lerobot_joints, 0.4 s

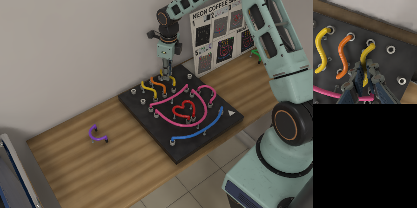R joints 22 51 15 87 -17 44 -25, 582 -115 850, 1 -1 -100, 43 -90 1, 9. Torso joints 378. Base. Camera -51 547 1695, 48 -46 -75, -69 -72 0
{"j1.pos": 22.1, "j2.pos": 50.6, "j3.pos": 15.5, "j4.pos": 87.0, "j5.pos": -17.5, "j6.pos": 44.3, "j7.pos": -25.2, "grip.pos": 6, "t1.pos": 377.8, "forward.pos": 0.0, "left.pos": 0.0, "turn_left.pos": 0.0}

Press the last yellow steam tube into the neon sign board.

{"j1.pos": 22.7, "j2.pos": 51.8, "j3.pos": 16.6, "j4.pos": 86.7, "j5.pos": -19.2, "j6.pos": 43.9, "j7.pos": -24.0, "grip.pos": 5, "t1.pos": 378.2, "forward.pos": 0.1, "left.pos": 0.0, "turn_left.pos": 0.0}
